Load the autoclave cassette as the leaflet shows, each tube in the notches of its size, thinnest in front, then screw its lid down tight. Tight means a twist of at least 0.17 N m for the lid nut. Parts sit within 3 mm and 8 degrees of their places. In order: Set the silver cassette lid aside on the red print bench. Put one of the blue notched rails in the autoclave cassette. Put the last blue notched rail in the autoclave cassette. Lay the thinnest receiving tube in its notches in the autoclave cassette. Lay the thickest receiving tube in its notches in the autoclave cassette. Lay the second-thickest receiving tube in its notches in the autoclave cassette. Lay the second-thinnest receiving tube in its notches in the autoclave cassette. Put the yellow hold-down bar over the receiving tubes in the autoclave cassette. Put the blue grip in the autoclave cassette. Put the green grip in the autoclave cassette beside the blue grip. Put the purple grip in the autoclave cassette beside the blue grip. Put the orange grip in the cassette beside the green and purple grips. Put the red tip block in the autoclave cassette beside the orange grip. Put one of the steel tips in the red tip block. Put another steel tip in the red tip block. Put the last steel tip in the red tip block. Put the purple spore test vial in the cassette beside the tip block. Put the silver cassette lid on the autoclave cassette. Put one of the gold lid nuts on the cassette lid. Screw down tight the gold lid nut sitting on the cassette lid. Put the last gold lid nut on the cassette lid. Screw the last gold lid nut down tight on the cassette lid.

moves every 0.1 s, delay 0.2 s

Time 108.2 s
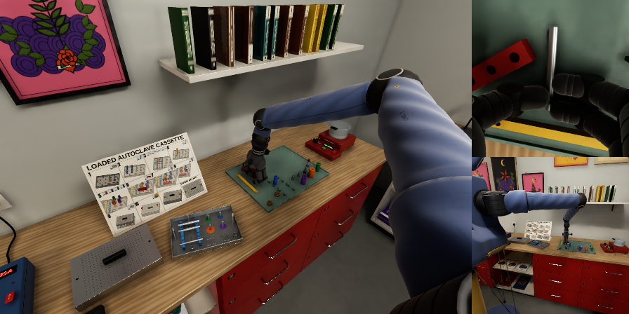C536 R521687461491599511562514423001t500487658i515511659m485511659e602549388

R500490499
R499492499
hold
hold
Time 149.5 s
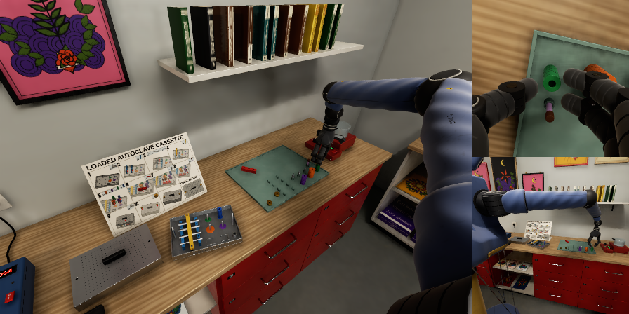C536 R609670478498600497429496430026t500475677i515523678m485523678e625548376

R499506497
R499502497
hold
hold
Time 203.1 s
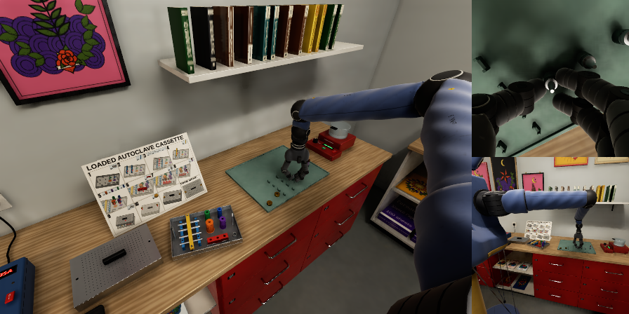C536 R572681457504600501600496501008t500484677i515515678m485513678e625548376

Rt500503499i500497499m500498498
Rt500508497i500493497m500495497
Rt500512495i500490496m500493496
R500495498t500512495i500490496m500493497
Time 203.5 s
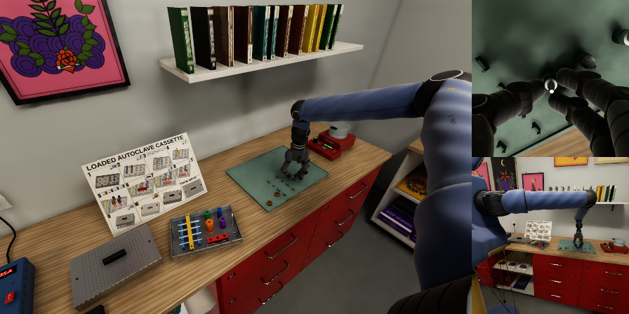C536 R572681457504600500600496501006t500483676i515516678m485508678e625548376

R500489498
R500484498i500490496
R499482498t500508497i500489496
R497481493
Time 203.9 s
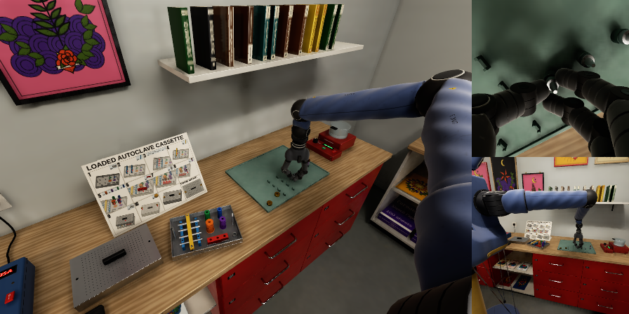C536 R573679457504600501600496501000t500488675i515514677m485502674e626547375

R492479485
R486479472500503500500i500488496e509492493
R480482458499506500500
R475487449499510500500
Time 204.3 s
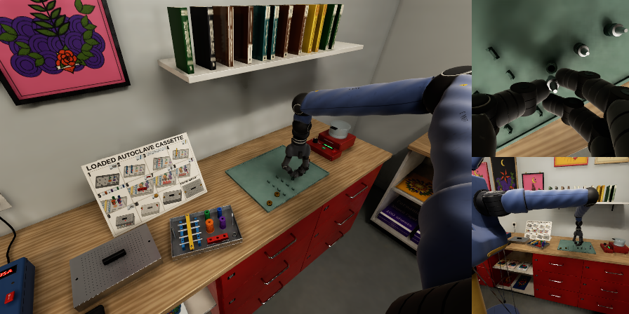C536 R571672454504600501600496501000t500488675i515515678m485502674e629544373

R472494445499514500500
R470498444499518500500
R470501445499519500500e503503498
R467501446499519500500e497500502
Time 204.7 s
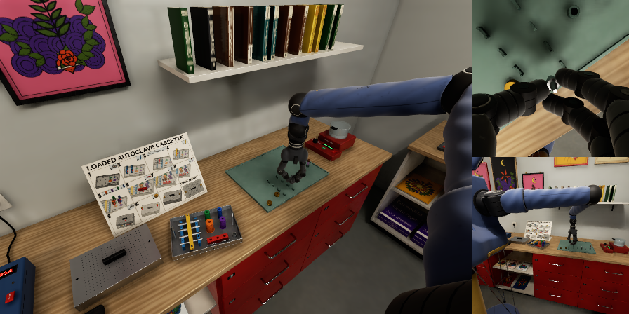C536 R562667436504600500599496488000t500488675i515514678m485502674e635543369

R463499446499519500500
R459498448499519500500
R456499451499519500500
R454500456499518501500e475500517
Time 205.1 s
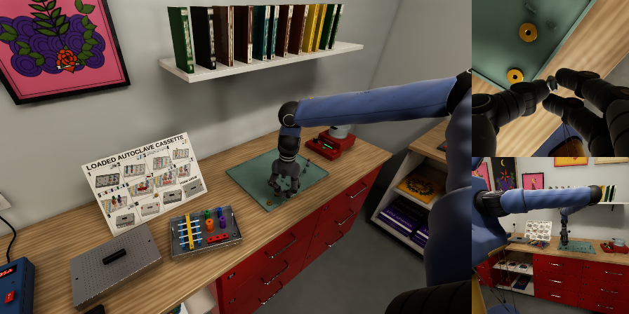C536 R549667413505600500592496461000t500488675i515514678m485502674e635543369

R451500460499518501500e469498520
R448499463499519501500e464499522
R445499466499519500500e456502525
R442498469499519500500e453502525
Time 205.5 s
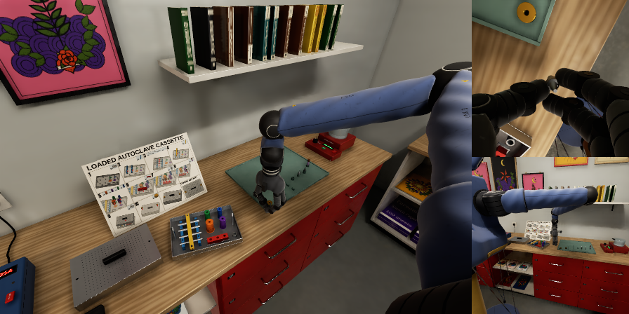C536 R530668395504600499579496438000t500488675i515514678m485502674e624543376

R441498472499519501500e448502523
R442499473499518501500e448503521
R443501475500516501500e448504519
R447505478500513501500e449508515
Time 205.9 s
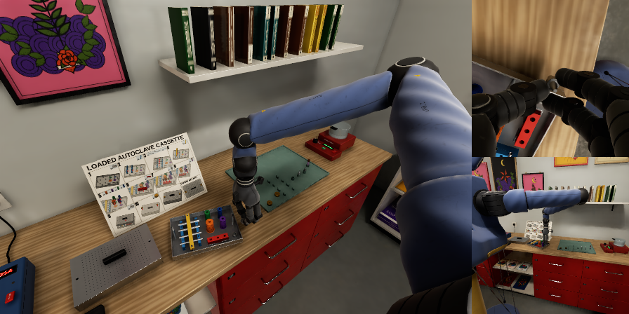C536 R507668382503600497558496419000t500488675i515514678m485502674e603542387

R454507482500510500500e457509513
R462508486499506501500i500487495e465510509
R471511490500503501500
R482514492
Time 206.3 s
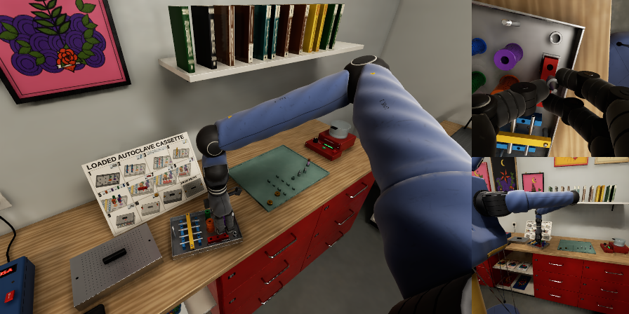C536 R485669373503600496541495409000t500488675i515514678m485502674e581544394

R490511495
R496507497
R499502499
hold
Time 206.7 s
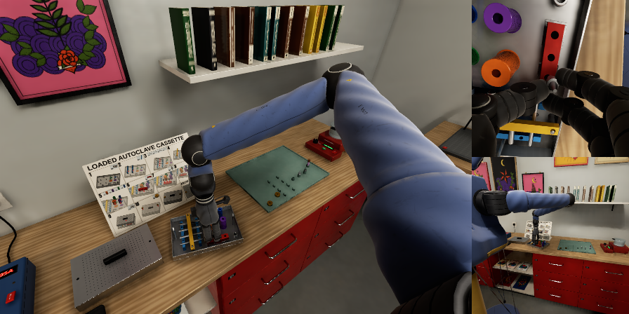C536 R477675370502600496539495408000t500488675i515514678m485502674e571548396

hold
hold
R499499499499500499500
R498499499497500498500
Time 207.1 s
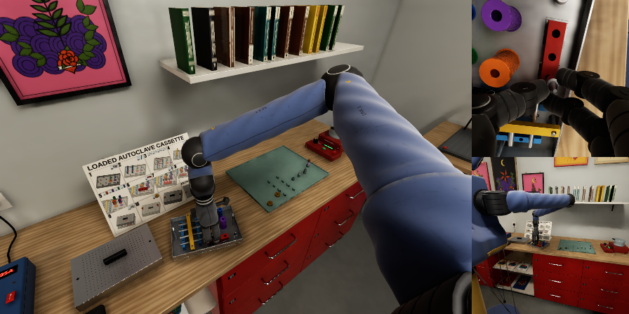C536 R476676370502600496539496408000t500488675i515514678m485502674e571549396

R496500500497500497500e490499501
R496500500496500496500e484492501
R497500500497500496500e485490501
R498500500e490490500
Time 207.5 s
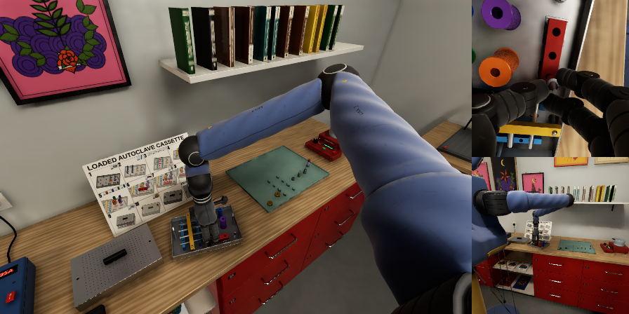C536 R475676370505600492539491408000t500488675i515514678m485502674e568548396

R500502499e497494500
R500500499
R500500499
R499501498
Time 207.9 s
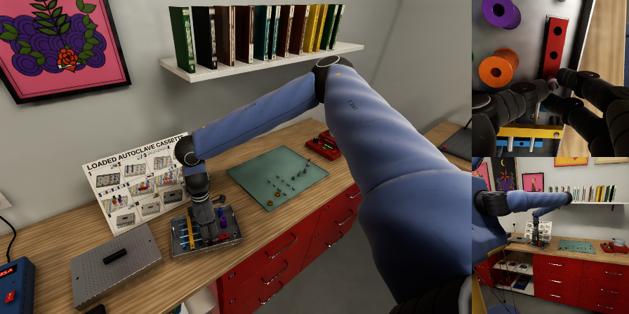C536 R475677371508599490538488408000t500488675i515514678m485502674e564544396

R499501499
R499501499
R500502499
R500503499
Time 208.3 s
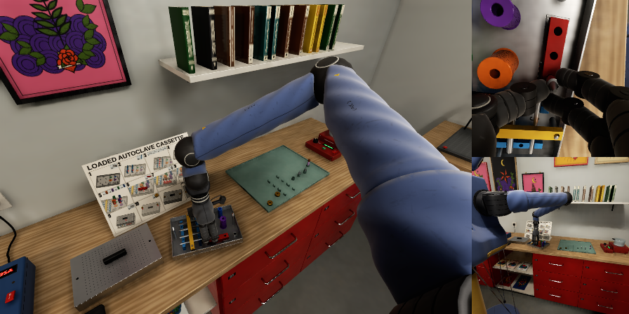C536 R475678371508599490538488408000t500488675i515514678m485502674e563544396

R499502499
hold
Rt500507497i500486494
hold
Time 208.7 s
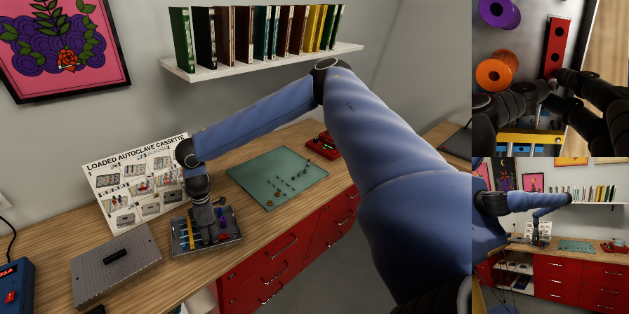C536 R475679371508599490538488408000t500488675i515514678m485502674e563545397

hold
Rt500504499i500493498m500499500
Rt500501500i500500501m500500501
Rt500498500i500501500m500502500
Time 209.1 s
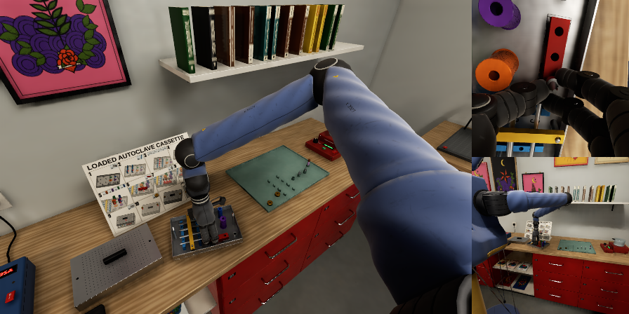C536 R475679371508599490538488408000t500488675i515514678m485502674e563545397

Rt500497500i500502500m500503500
Rt500496500i500503499m500504500
Ri500502499m500503500
Rt500498500
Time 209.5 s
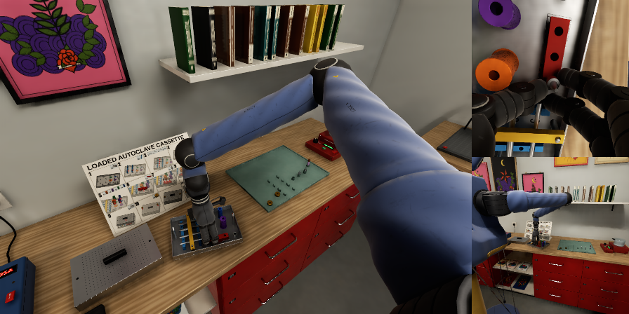C536 R475679371508599490538488408003t500486675i515517679m485504675e563545397

Ri500499500
Rt500499500i500499500
hold
R500494498
R500486499
R500475500m500505501
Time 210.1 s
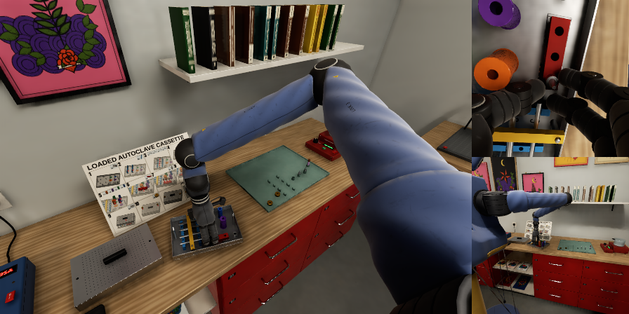C536 R475679371508599490538488408007t500483675i515518678m485506675e563545397

R503466503t500500501m500508502
R512465509t500496501i500503500m500512502e521478495
R523470520500501500500m500509502e533481493
R535480529m500506501e543487491
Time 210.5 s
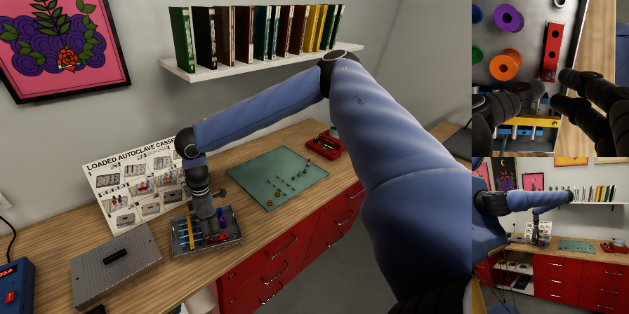C536 R476668372507599491538488408010t500482676i515518678m485512676e566540396

R544489535500502500500t500498500m500503501e549495489
R549494539501502500500e551497487
R549496540501502500500
R547496540501503500500m500501500
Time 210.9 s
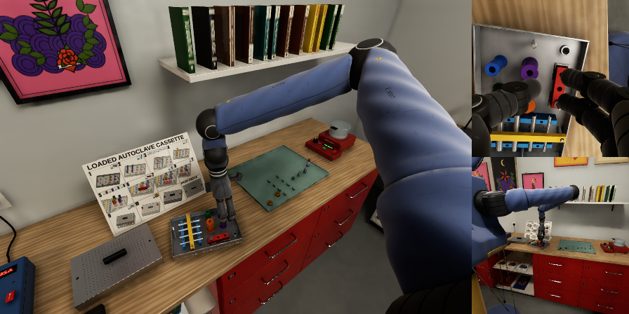C536 R492661385507599490536489408019t500478676i515521678m485520678e583534392

R547498540502503500500
R548499540502502500500e539502485
R550499542502502500500e536502485
R550498542502503500500e533503485
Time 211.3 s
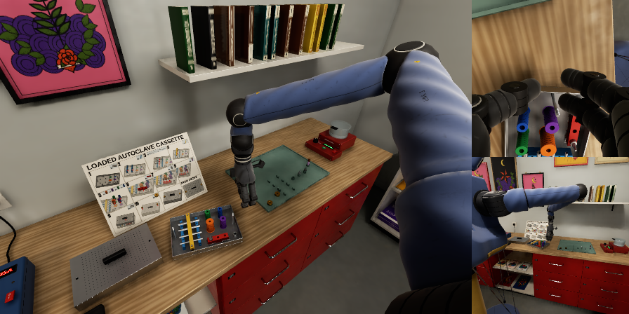C536 R512661403505599491533490406020t500478676i515521678m485520678e602534386

R550498540502503500500e529505486
R549499539502502500500e525504487
R548499540502502500500
R546499539502503500500
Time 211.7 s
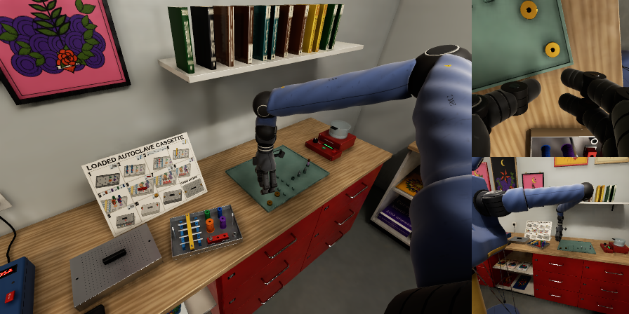C536 R533661421504600492530492405020t500478676i515521678m485521678e616535379

R547498539502503500500
R547498539502502500500e511504494
R547499540502502500500e507502496
R546500540502503500500e502502499
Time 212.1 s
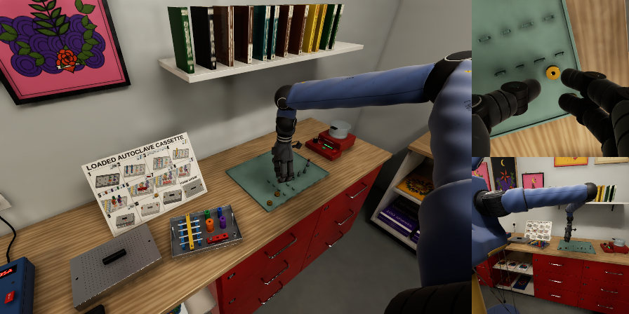C536 R553661438502600493526493404020t500478676i515521678m485521678e625537375

R545501540502503500500
R540503536
R536508531
R528512523501501499500
